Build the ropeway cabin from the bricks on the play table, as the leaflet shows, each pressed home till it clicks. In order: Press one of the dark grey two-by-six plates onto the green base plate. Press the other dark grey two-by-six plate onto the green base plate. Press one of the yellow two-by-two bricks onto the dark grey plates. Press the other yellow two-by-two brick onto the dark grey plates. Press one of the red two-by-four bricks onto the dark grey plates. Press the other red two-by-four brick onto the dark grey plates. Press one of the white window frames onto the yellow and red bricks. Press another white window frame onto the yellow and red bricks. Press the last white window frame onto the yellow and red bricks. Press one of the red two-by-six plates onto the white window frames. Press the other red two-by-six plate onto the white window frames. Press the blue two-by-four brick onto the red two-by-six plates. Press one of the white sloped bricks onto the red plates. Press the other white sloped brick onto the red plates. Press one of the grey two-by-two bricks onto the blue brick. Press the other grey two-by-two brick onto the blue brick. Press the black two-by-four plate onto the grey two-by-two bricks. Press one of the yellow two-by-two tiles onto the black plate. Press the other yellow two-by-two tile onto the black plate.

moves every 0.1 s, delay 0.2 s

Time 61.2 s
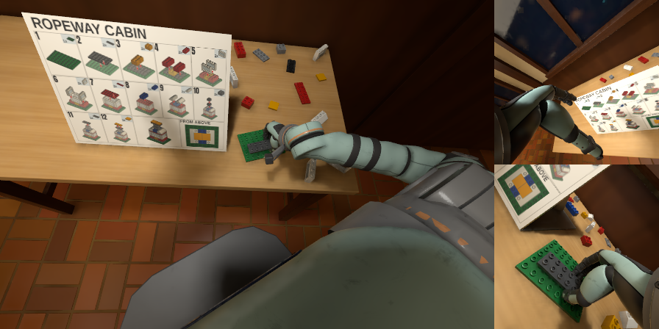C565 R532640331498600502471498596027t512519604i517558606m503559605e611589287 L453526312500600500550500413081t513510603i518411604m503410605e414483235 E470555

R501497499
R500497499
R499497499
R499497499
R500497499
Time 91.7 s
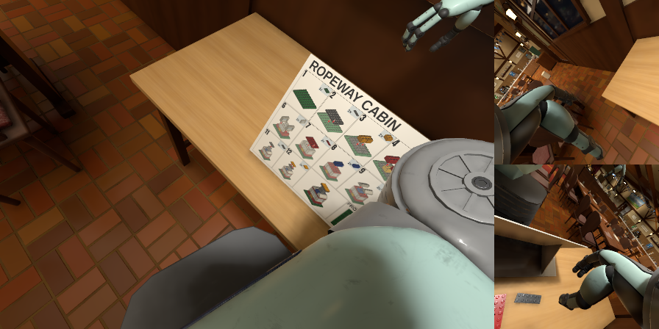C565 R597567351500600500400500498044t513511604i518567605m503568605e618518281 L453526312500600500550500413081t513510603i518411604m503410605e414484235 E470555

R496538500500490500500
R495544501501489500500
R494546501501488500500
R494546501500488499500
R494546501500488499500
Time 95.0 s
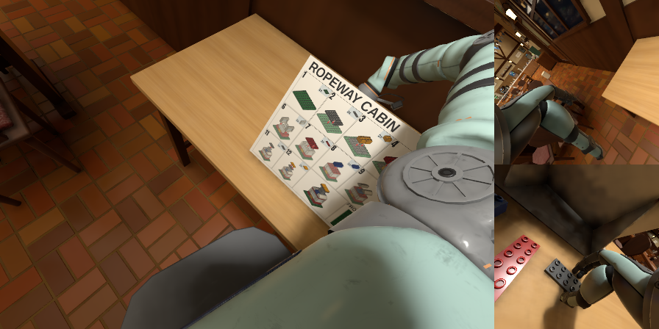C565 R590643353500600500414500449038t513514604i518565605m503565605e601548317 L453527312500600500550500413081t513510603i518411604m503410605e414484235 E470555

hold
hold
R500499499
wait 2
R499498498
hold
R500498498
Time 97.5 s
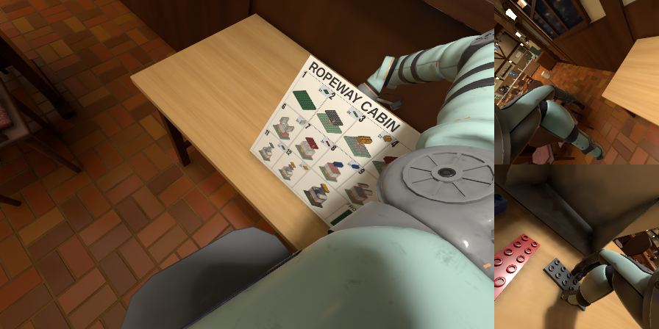C565 R590643354500600500414500449029t513517605i518559605m503558606e601549317 L453527312500600500550500413081t513510603i518411604m503410605e414484235 E470555

Rt501512498i500496499
Rt501510498
Rt500510498i500494499m500496499
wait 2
R499498499
R499497499
R499496499t501507499i499496499m500497499
R499496498
R499495498t500505499m500498500
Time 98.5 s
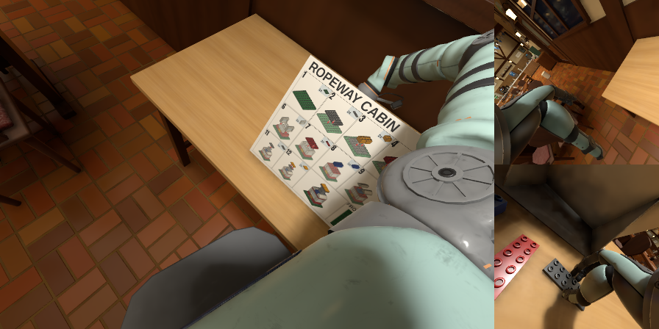C565 R590643354500600500414500449023t513521604i518557605m503557605e601548317 L453527312500600500550500413081t513510603i518411604m503410605e414484235 E470555

R500494499i500498500
R500493499t500501500i500499500
R499493499
Rt500498501i501501501m500499501
R500499498t499501501i501498501m500497501
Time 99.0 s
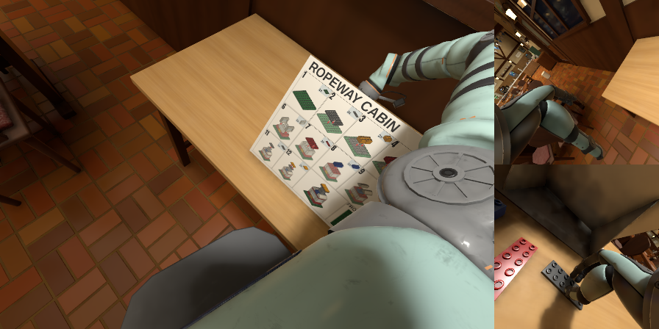C565 R590641354500600500414500449016t513526603i517554604m503554604e601547316 L453527312500600500550500413081t513510603i518411604m503410605e414484235 E470555

Rt499502501m500496501
Rt500503500i500495500m500495500
Rt500504500i500495500m500494500
Rt500504500i500495500m500494500
Rt500504500i500495500m500494500
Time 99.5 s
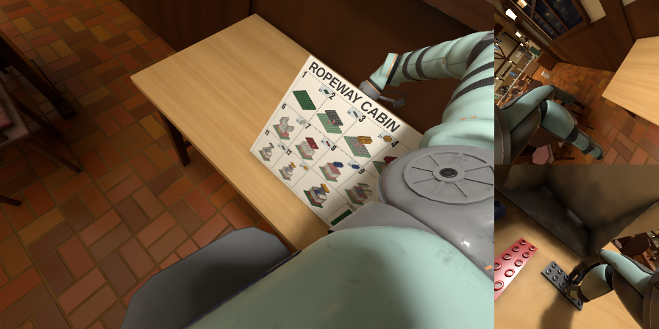C565 R590641354500600500414500449011t513527604i518551605m503550606e601546316 L453527312500600500550500413081t513510603i518411604m503410605e414484235 E470555

Rt500504500i500494500m500494500
Rt500499500i500499500m500504499
Rt500492500i500510499m500512499
Rt500486500i500519500m500517500
Rt500485500i500518500m500514500
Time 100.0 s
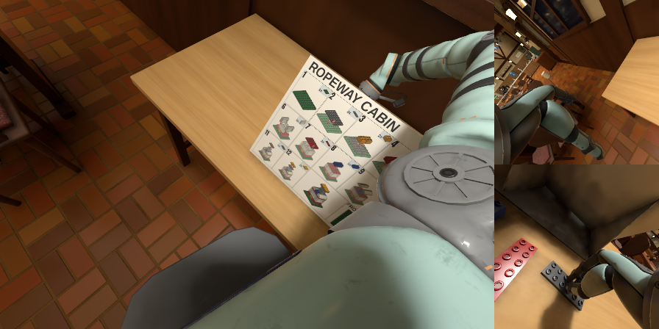C565 R590641354500600500414500449002t513531604i518545606m503545605e601546316 L453527312500600500550500413081t513510603i518411604m503410605e414484235 E470555

Rt500489500m500511500
hold
hold
hold
hold
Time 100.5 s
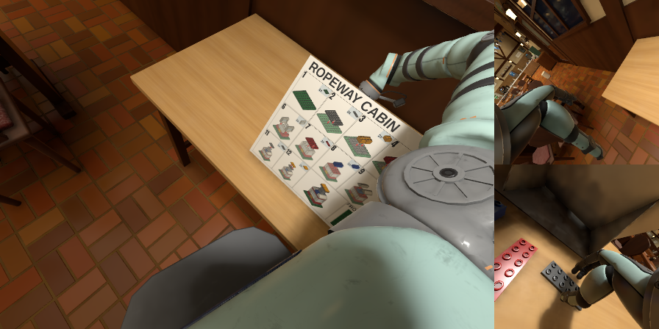C565 R590641354500600500414500449037t513515604i518564605m503564605e601546316 L453527312500600500550500413081t513510603i518411604m503410605e414484235 E470555

R499498499
hold
R499499499
hold
R499500499
R500501499
R500502498
R499503498
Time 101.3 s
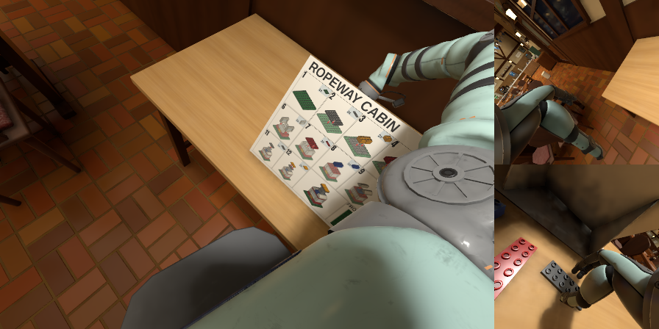C565 R590641354500600500414500449038t513514604i518564605m503564605e601547317 L453527312500600500550500413081t513510603i518411604m503410605e414484235 E470555

hold
R500500499
hold
R500499499
hold
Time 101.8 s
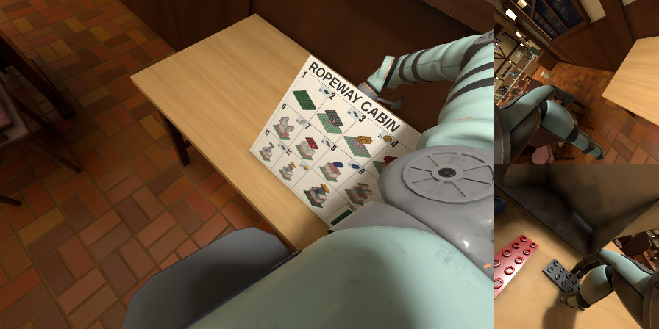C565 R590643354500600500414500449038t513514604i518564605m503564605e601548317 L453527312500600500550500413081t513510603i518411604m503410605e414484235 E470555

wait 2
R499499498
hold
R500498499
Ri500501500
hold
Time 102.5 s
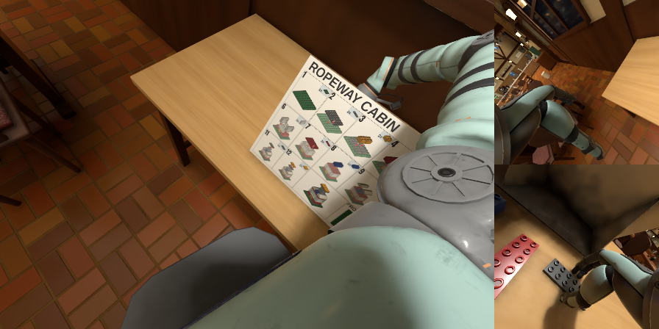C565 R590643354500600500414500449038t513514604i518564605m503564605e601549317 L453527312500600500550500413081t513510603i518411604m503410605e414484235 E470555

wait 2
Ri499501500
Rt500502500i499499500m500499500
Rt500505500i500495500m500496500
hold
Rt500505500i500495500m500496500
Rt500504500i500495500m500496500
Rt500499500i500499500m500496500
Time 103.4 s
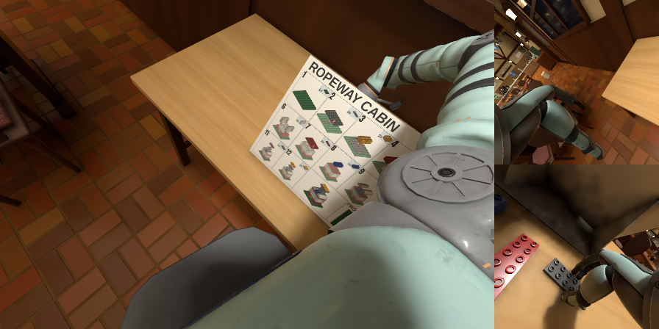C565 R590643354500600500414500449032t513517604i518561605m503562605e601549317 L453527312500600500550500413081t513510603i518411604m503410605e414484235 E470555

Rt500501500i500499500m501500500
Rt500503499i500498499m500501500
Rt500505499m500501500
Rm500499500
hold
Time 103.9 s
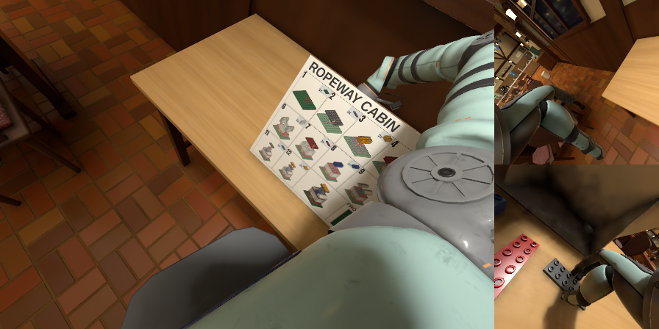C565 R590643354500600500414500449029t513518605i518559605m504560605e601549317 L453527312500600500550500413081t513510603i518411604m503410605e414484235 E470555

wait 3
R500491498
R501485496t500503500i500498500
R504488490t500501500
R509494483500499500500
R499498499500500500500t500501500m500498500
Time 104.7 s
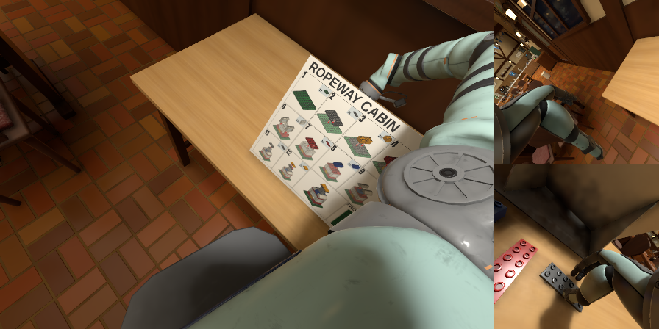C565 R591640353500600500414500449025t513521604i518558605m504559605e602546316 L453527312500600500550500413081t513510603i518411604m503410605e414484235 E470555

Rt500503500i500496500m500495500
R497499503
Rt500504500i500496500m500495500
Rt500503500i500496500m500495500
Rt500503500i500496500m500495500
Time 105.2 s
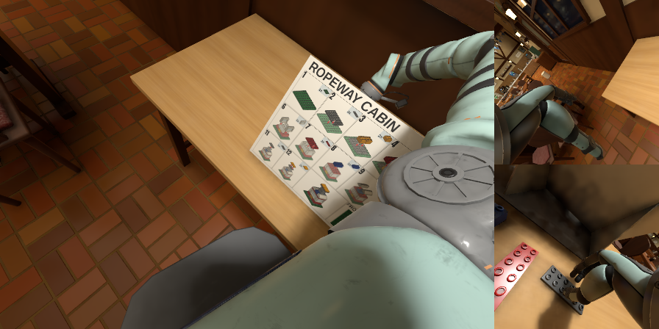C565 R591640352500600500414500449019t513523604i518554605m504555605e603545315 L453527312500600500550500413081t513510603i518411604m503410605e414484235 E470555

Rt500503500i500496500m500495500
Rt500503500i500496500m500495500
Rt500504500i500496500m500495500
Ri500495500m500495500
Rt500504500i500495500m500495500
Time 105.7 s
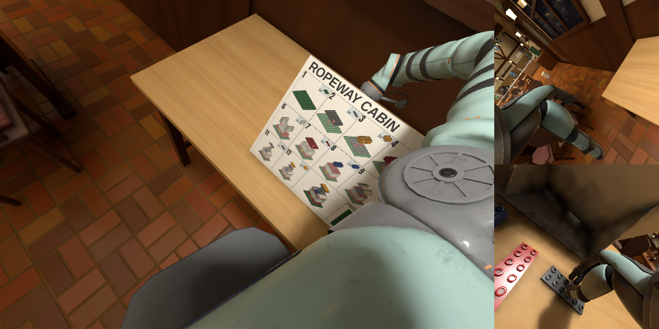C565 R591640352500600500414500449008t513528604i518549605m504547605e603545315 L453527312500600500550500413081t513510603i518411604m503410605e414484235 E470555

Rt500504500i500493499
Rt499501501i500500501m500497499
Rt499490502i500514503m500493492
Rt499475503i498530503m501489477
Rt500466500i498539499m502494465
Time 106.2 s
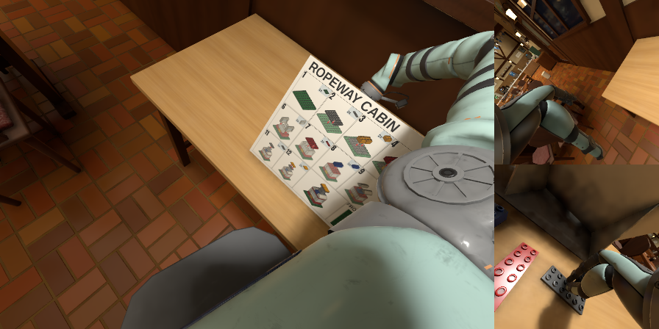C565 R591640352500600500414500449000t513531605i518544606m504541605e603545315 L453527312500600500550500413081t513510603i518411604m503410605e414484235 E470555

Rt501471498i496528497m502501467
Rt501478496i496520495m500505480
hold
Rm499501497
hold
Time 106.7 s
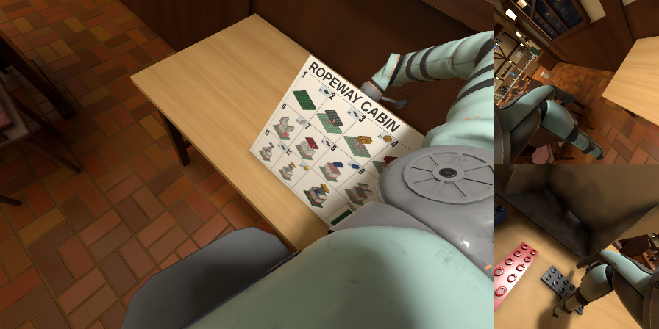C565 R591640352500600500414500449054t513494605i514585605m506536564e603545315 L453527312500600500550500413081t513510603i518411604m503410605e414484235 E470555

R500498499t500507500i500491499
R500498501t500511497i500483491
R500499502500499500500t500512493i500483488
R500499501t500513488i500488489
R499499501t500511489i500497494
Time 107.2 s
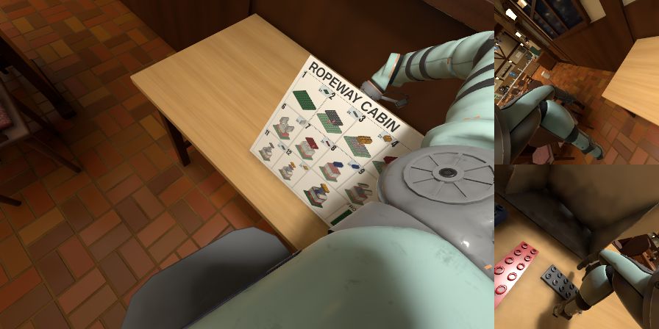C565 R591640353500600500414500449044t513499603i513575600m505536562e602545315 L453527312500600500550500413081t513510603i518411604m503410605e414484235 E470555

R499500501t500504493i500497498
R499501501t500503496
R499501500t499499501
R500501499t499500501i500499500m500500499
R500502498t500501500m501500500
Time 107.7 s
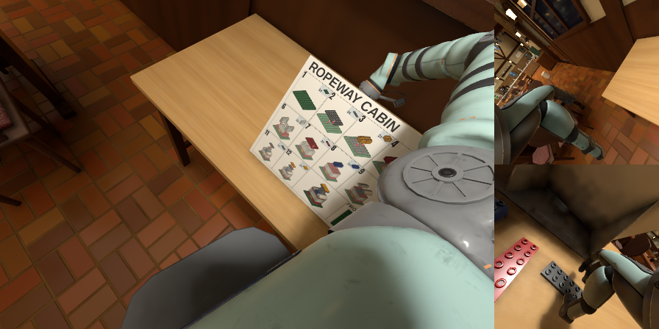C565 R591641354500600500414500448029t513510591i513567591m505536562e601547316 L453527312500600500550500413081t513510603i518411604m503410605e414484235 E470555

R500503498t500502499
R500502498
R499502499
R499503499
R499502499
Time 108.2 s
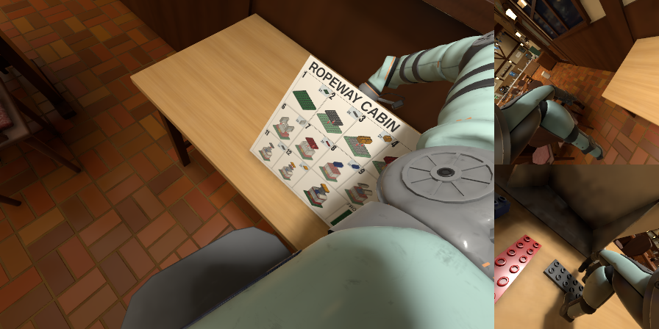C565 R591643354500600500414500448028t513511591i513566591m506536562e601549317 L453527312500600500550500413081t513510603i518411604m503410605e414484235 E470555

R499501499
R499501499
hold
hold
hold
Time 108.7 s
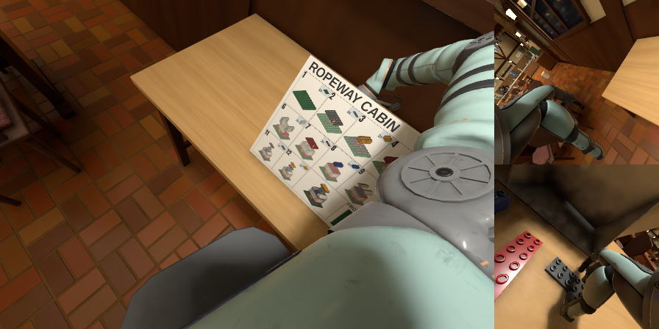C565 R591645354500600500414500448028t513511591i513566591m506536562e600550317 L453527312500600500550500413081t513510603i518411604m503410605e414484235 E470555

hold
R500499498
R500501498
R500501499
R500500499
hold
R500499499
hold
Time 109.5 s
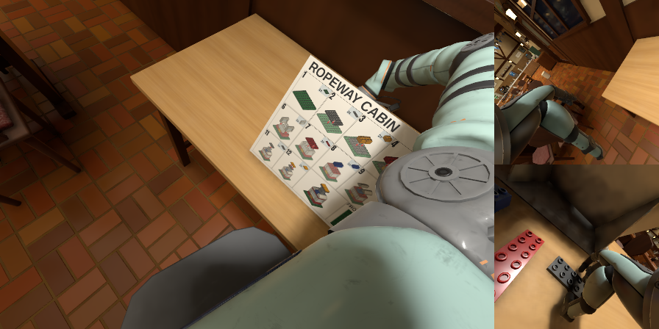C565 R591646354500600500414500448028t513511591i513566591m506536562e600552318 L453527312500600500550500413081t513510603i518411604m503410605e414484235 E470555

hold
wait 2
R500499499
hold
R500499498
R500499498t500501500
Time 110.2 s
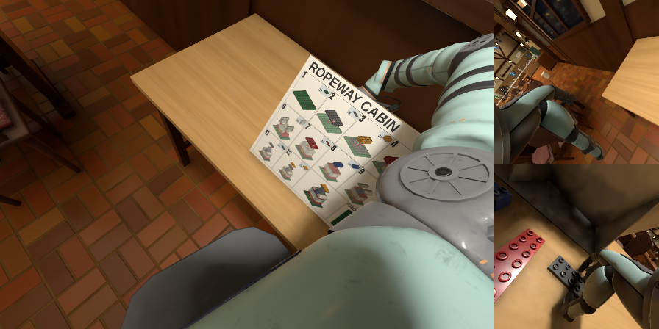C565 R591647354500600500414500448028t513511591i513566591m506536562e600552318 L453527312500600500550500413081t513510603i518411604m503410605e414484235 E470555

hold
R500498499
Rt501501499i500501500
Rt501500500
R499498498
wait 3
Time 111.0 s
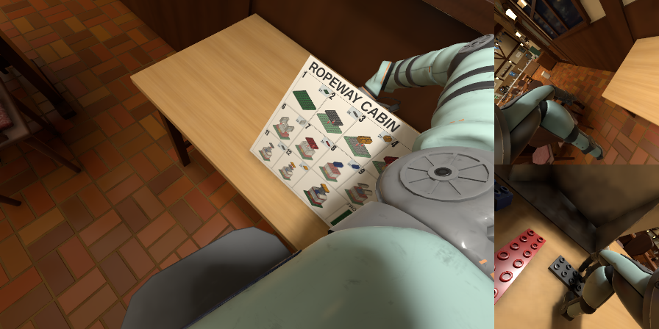C565 R591647354500600500414500448027t513512591i513567591m506536562e600552318 L453527312500600500550500413081t513510603i518411604m503410605e414484235 E470555

Rt500505500i500495500
hold
R499499499
Ri500495500
R500499499i500495501
Rt500498500
Rt500496500
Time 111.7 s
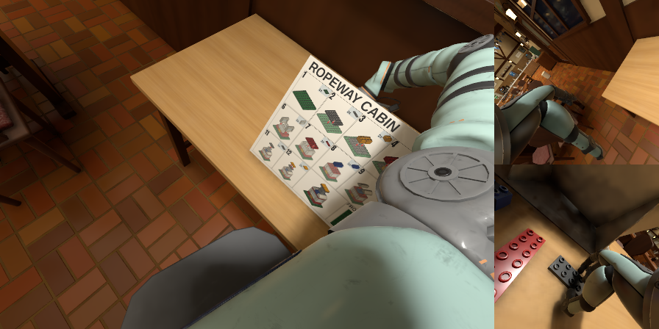C565 R591647354500600500414500448020t513517591i514562591m506536562e600552318 L453527312500600500550500413081t513510603i518411604m503410605e414484235 E470555

Rt500500499i500499499
Rt501505499i501496498m500500498
Rm500500497
hold
Rt500503500i500496500m500500497
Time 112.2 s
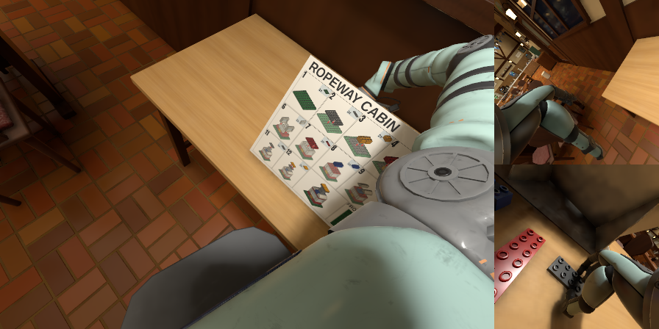C565 R591647354500600500414500448019t513516590i514558591m506536562e600552318 L453527312500600500550500413081t513510603i518411604m503410605e414484235 E470555

R499499498m500500497
hold
Rt500503499m500500497
hold
hold
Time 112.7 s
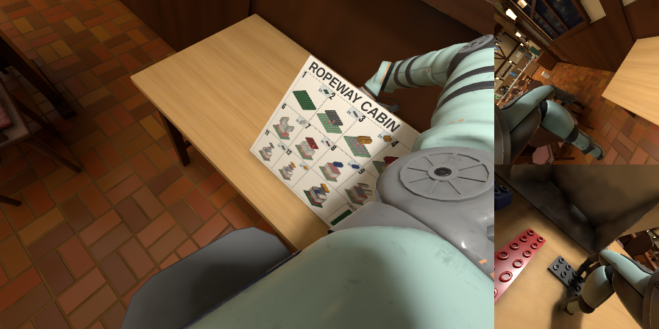C565 R591647354500600500414500448017t514518591i514558591m506536557e600552318 L453527312500600500550500413081t513510603i518411604m503410605e414484235 E470555

R500499499
Rm500501499
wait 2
R499494499
R499490499
R502488497501505500500
R505488495501511500500
